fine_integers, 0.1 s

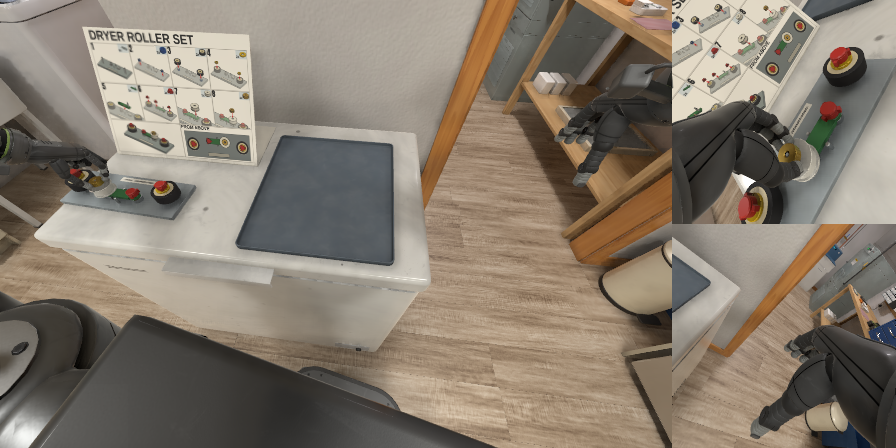R 499 -211 1092, 0 0 -100, 100 0 0, 81, tips 13 -10 103, 18 89 104, 3 89 105, -11 90 102, -24 88 86. L 358 683 916, -1 0 -100, -96 29 1, 20, tips 15 -23 104, 20 -55 105, 5 -57 105, -8 -34 49, -18 -33 45. Base. Camera 123 24 1321, 56 18 -81, 30 -95 0
49916,-21099,109199,-22213,-22210,57,8060,1256,-1029,10331,1775,8900,10427,331,8949,10526,-1055,8991,10218,-2367,8785,8576,35802,68285,91553,18652,-25216,-54,2034,1457,-2308,10432,1982,-5548,10488,453,-5656,10468,-787,-3366,4929,-1797,-3347,4471,0,0,0

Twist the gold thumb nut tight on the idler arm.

49837,-21104,109249,-22205,-22203,29,8060,1253,-1026,10332,1776,8898,10428,330,8947,10526,-1056,8989,10218,-2368,8783,8577,35693,68259,91616,24428,-19622,-43,2342,1366,-2243,10429,1977,-5801,10487,455,-5898,10470,-792,-3372,4949,-1778,-3349,4493,7,7,-3
